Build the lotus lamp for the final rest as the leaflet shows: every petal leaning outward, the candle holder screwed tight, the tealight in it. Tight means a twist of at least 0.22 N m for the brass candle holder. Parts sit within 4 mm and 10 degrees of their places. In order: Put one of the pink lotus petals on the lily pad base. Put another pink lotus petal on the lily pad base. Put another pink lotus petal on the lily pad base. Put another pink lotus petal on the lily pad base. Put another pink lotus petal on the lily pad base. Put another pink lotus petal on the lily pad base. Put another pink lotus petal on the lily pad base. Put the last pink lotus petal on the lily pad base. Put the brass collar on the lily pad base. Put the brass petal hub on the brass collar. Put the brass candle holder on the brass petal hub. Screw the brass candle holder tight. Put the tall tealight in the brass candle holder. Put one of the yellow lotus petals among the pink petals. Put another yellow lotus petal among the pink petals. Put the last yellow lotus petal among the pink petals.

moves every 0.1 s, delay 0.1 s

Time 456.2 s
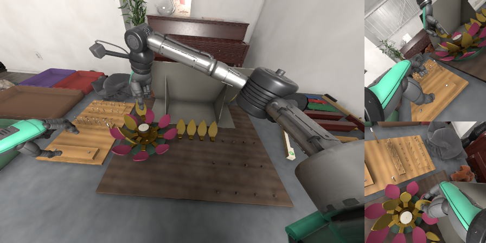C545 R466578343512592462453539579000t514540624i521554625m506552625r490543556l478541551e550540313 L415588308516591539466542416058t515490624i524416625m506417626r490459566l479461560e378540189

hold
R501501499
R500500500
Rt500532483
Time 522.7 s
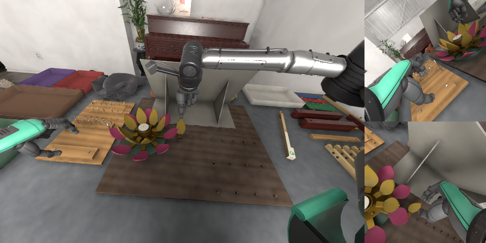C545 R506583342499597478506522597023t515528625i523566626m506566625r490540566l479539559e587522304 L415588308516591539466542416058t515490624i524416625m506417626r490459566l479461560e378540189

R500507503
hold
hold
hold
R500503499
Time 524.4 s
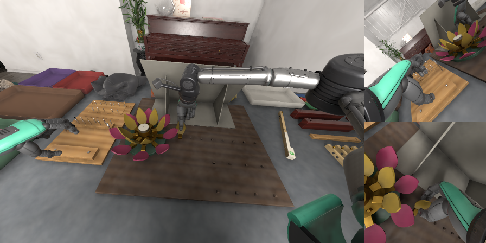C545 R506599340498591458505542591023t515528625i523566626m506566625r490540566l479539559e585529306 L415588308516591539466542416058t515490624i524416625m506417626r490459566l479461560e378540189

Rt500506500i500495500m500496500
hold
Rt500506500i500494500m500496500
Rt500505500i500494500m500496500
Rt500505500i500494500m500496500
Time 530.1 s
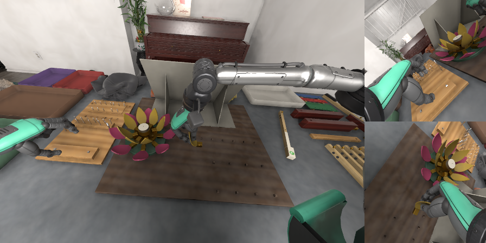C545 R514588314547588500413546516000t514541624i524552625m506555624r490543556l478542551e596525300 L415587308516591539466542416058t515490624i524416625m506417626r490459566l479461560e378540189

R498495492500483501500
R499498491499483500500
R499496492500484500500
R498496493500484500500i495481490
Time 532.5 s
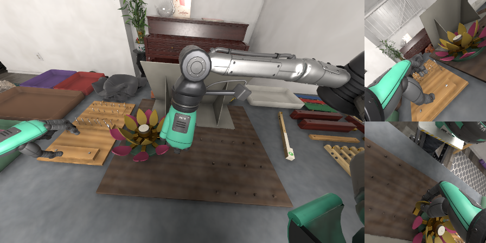C545 R506578307500588547482546413000t514541624i522553625m506554624r490543556l478542551e590527304 L414589309516591539466542416058t515490624i524416625m506417626r490459566l479461560e378540190

R497499504500483499500 L500500500
R496496503501483500500
R497500501500483500500
R497498503500484500500
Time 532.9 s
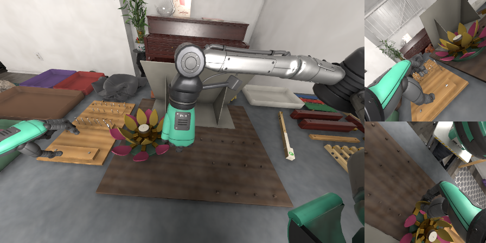C545 R504578308488588545505546411000t514541624i522553625m506554624r490543556l478542551e587526305 L414589309516591539466542416058t515490624i524416625m506417626r490459566l479461560e378540190

R497498505500484500500
R496499504500483500500
R496499503500483500500
R495499504501483500500
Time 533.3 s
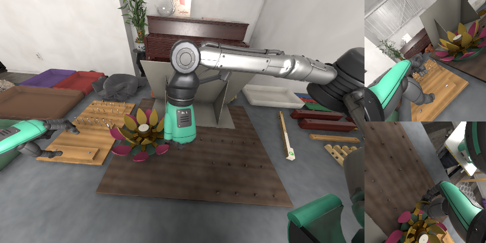C545 R502577310476588540529546416000t514541624i522553625m506554624r490543556l478542551e585528306 L414589309516591539466542416058t515490624i524416625m506417626r490459566l479461560e378540190

R494498506501483500500e492497503
R492499507500483500500e490497504
R489500509500483500500e487499505
R486500511500483500500
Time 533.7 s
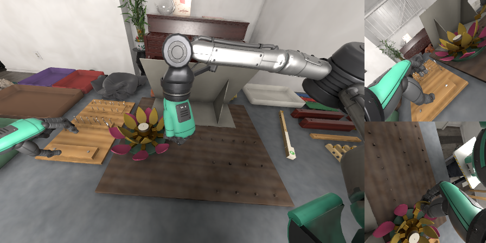C545 R499576311467588534548546425000t514541624i522553625m506554624r490543556l478542551e582526307 L415587308516591539466542416058t515490624i524416625m506417626r490459566l479461560e378540189

R485499512501484500500
R485500511500484500500
R485500511500483500500
R486501511501484500500
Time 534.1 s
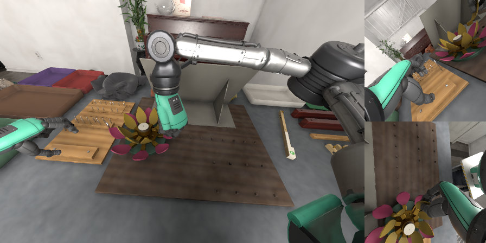C545 R492576316460588524565546439000t514541624i522553625m506554624r490543556l478542551e575526309 L415587308516591539466542416058t515490624i524416625m506417626r490459566l479461560e378540189

R488503509501486500500
R492505506500490500500
R497507502
R500506500
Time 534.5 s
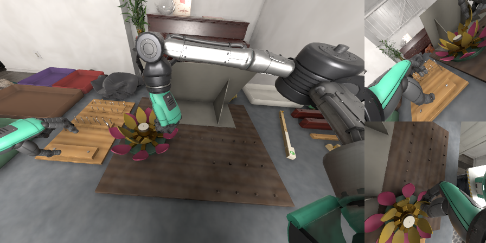C545 R488578320456588517575546452000t514541624i522553625m506554624r490543556l478542551e569528311 L415587308516591539466542416058t515490624i524416625m506417626r490459566l479461560e378540189

hold
R501500500501500500500
Re501496499
hold
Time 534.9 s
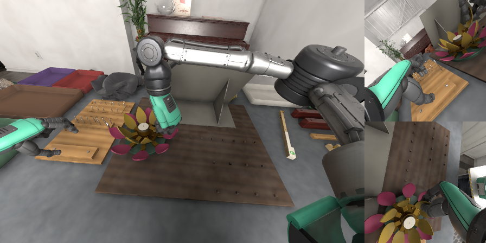C545 R488579320456588517575546453000t514541624i522553625m506554624r490543556l478542551e569528311 L415587308516591539466542416058t515490624i524416625m506417626r490459566l479461560e378540189

hold
hold
R500502500
R500505500
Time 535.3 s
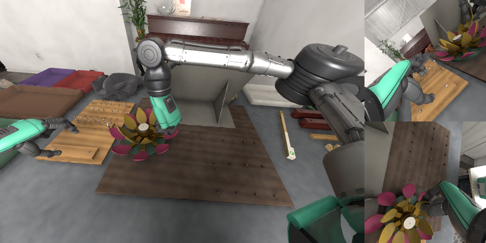C545 R488580320456588517575546453000t514541624i522553625m506554624r490543556l478542551e569528311 L415588308516591539466542416058t515490624i524416625m506417626r490459566l479461560e378540189

R499507500
R499506500500499501500
R500506500
R501506500
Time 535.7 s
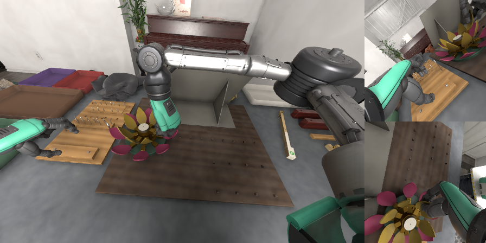C545 R487582320456588517575547453000t514541624i522553625m506554624r490543556l478542551e569529311 L415588308516591539466542416058t515490624i524416625m506417626r490459566l479461560e378540189

R500507500501499500500
R499507500
R499506499
R500505500
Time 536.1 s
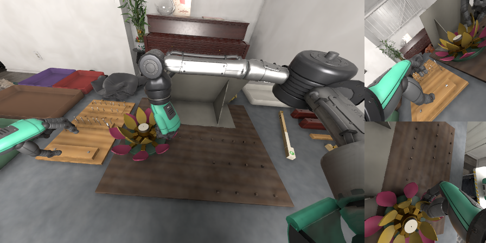C545 R487586320455588517575547454000t514541624i522553625m506554624r490543556l478542551e569531311 L415588308516591539466542416058t515490624i524416625m506417626r490459566l479461560e378540189

R500504500
hold
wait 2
R501500500
R501501501
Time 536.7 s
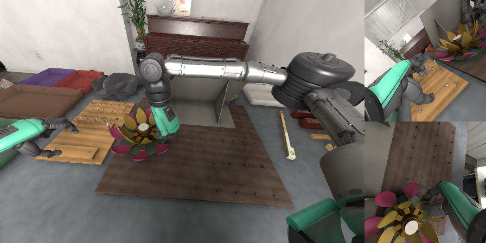C545 R487587320455588517575547454000t514541624i522553625m506554624r490543556l478542551e569531312 L415588308516591539466542416058t515490624i524416625m506417626r490459566l479461560e378540189

hold
R500501500
R499501500
R499502499
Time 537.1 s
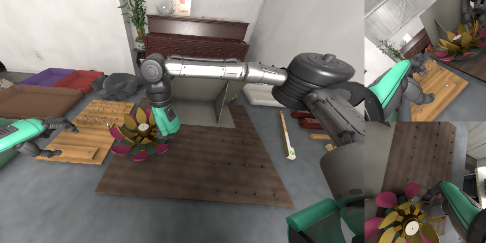C545 R487588320455588517575547454000t514541624i522553625m506554624r490543556l478542551e570532311 L415588308516591539466542416058t515490624i524416625m506417626r490459566l479461560e378540189

R500502499
R501502500
Rt509534482i497481491
hold
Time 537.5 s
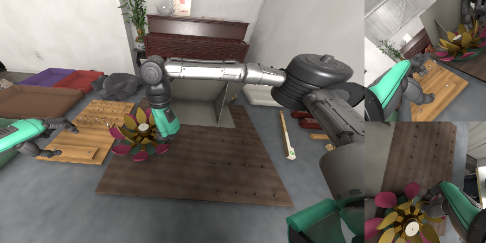C545 R487589320455588517575547454000t514541624i522553625m506554624r490543556l478542551e569532312 L415588308516591539466542416058t515490624i524416625m506417626r490459566l479461560e378540189

hold
R500500500
R500502500
hold
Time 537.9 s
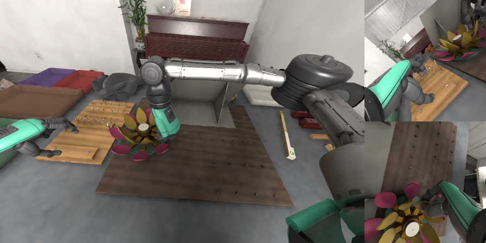C545 R487589320455588517575547454000t515541624i523553625m506554624r490543556l478542551e569532312 L415588308516591539466542416058t515490624i524416625m506417626r490459566l479461560e378540189

R500502500
R500502500
hold
R500501500
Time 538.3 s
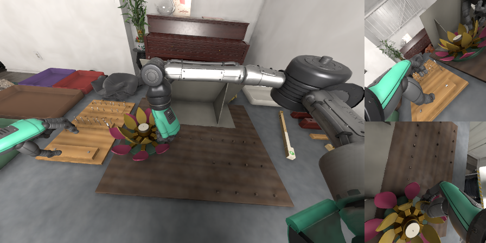C545 R487590320455588517575547454000t515541624i523553625m506554624r490543556l478542551e569533312 L415588308516591539466542416058t515490624i524416625m506417626r490459566l479461560e378540189

hold
R500501500
hold
Rt506526488i497486494m500489495
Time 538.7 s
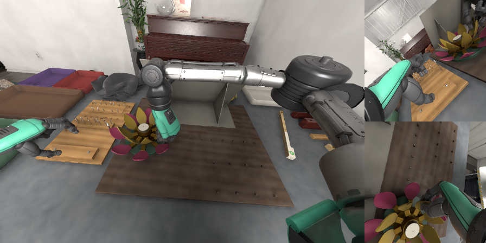C545 R487590320455588517575547454000t515541624i523553625m506554624r490543556l478542551e570533312 L415588308516591539466542416058t515490624i524416625m506417626r490459566l479461560e378540189

Rt502509497i499495498m500496498
R499500500t500499500i500501500m499500500
Rt500499500m499501500
Rt500499500i499502500m500502500
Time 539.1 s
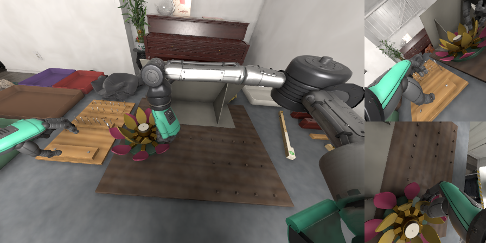C545 R487590320455588517575547454001t514539624i524554626m506556625r490543556l478542551e569533312 L415588308516591539466542416058t515490624i524416625m506417626r490459566l479461560e378540189

Rt501499500i500502500
Rt501495500i500507500m500506500r500499501l500499501
Rt501490500i500510500m500510500r500499502
Rm500508500r500499505l501498505
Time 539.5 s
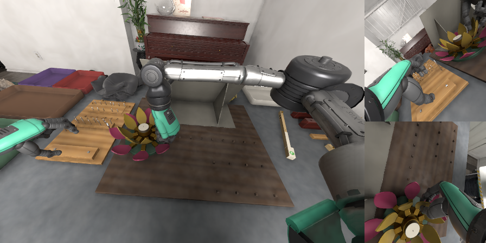C545 R487590320455588517575547454012t515534624i524561626m506562625r490542557l478541551e569533312 L415588308516591539466542416058t515490624i524416625m506417626r490459566l479461560e378540189

Rm500503500r500499504l501499504
Rr500499507l501499506
R501498500500499499500l500499504
R501496499500498496500r500499504
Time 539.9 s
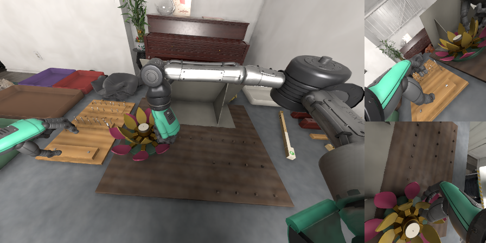C545 R487590320455588517575547454022t515528624i523565626m506565625r490541563l479540557e569533312 L415588308516591539466542416058t515490624i524416625m506417626r490459566l479461560e378540189

R501493499500497493500r500500502l500500502
R501490499499496491500r500500501e485489501
R501488498499495489500
R501485497498496488500
